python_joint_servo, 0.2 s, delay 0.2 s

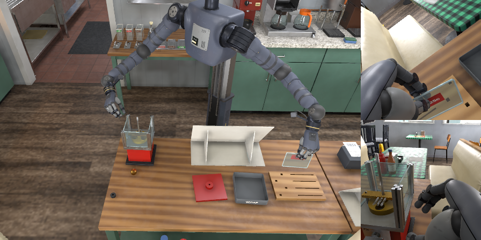R joints 29 31 -33 62 109 -56 -46, 561 -157 999, -18 65 -74, 79 54 28, 41, tips 15 19 124, 24 75 125, 6 75 125, -10 40 66, -21 39 60. L joints -50 22 68 87 78 -54 -28, 83 678 999, 10 -12 -99, -76 -65 0, 0, tips 15 -41 124, 23 -54 125, 7 -54 125, -10 -43 56, -22 -41 51. Torso joints 928. Base. Camera 1126 972 2000, -51 -56 -65, -75 66 1
right.servo_j([0.504, 0.547, -0.577, 1.089, 1.903, -0.982, -0.800])
right.gripper.move(0.041)
right.move_thumb(0.015, 0.019, 0.124)
right.move_index(0.024, 0.075, 0.125)
right.move_middle(0.006, 0.075, 0.125)
right.move_ring(-0.010, 0.040, 0.066)
right.move_little(-0.021, 0.039, 0.060)
left.servo_j([-0.872, 0.380, 1.194, 1.518, 1.362, -0.950, -0.488])
left.gripper.move(0.000)
left.move_thumb(0.015, -0.041, 0.124)
left.move_index(0.023, -0.054, 0.125)
left.move_middle(0.007, -0.054, 0.125)
left.move_ring(-0.010, -0.043, 0.056)
left.move_little(-0.022, -0.041, 0.051)
torso.move(0.928)
base.move(0.000, 0.000, 0.000)

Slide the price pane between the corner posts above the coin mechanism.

right.servo_j([0.504, 0.547, -0.577, 1.088, 1.903, -0.982, -0.800])
right.move_thumb(0.015, 0.018, 0.124)
left.servo_j([-0.858, 0.434, 1.110, 1.732, 1.230, -0.982, -0.271])
left.move_thumb(0.017, -0.063, 0.114)
left.move_index(0.021, -0.044, 0.121)
left.move_middle(0.005, -0.043, 0.120)
left.move_ring(-0.010, -0.043, 0.055)
left.move_little(-0.021, -0.041, 0.051)
